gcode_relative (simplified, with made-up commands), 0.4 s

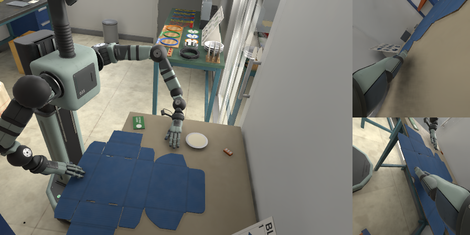R 242 -359 824, -5 -5 -100, 70 71 -7, 24, tips 47 87 63, 22 120 81, 4 128 86, -15 119 85. L 559 58 791, 10 -34 -94, -28 89 -35, 25, tips 46 -87 63, 22 -120 81, 4 -129 86, -14 -122 82. Base. Camera 809 -748 1628, -23 75 -62, 93 36 9

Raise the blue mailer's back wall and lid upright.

T1 G91 G1 X-0.7 Y-0.4 Z-21.7 A0.0 B0.0 C0.1 S24.8
T1 M100 (middle) -0.4 0.7 -1.0
T2 G91 G1 X3.1 Y-10.4 Z-1.2 A-0.2 B0.0 C0.4 S24.5
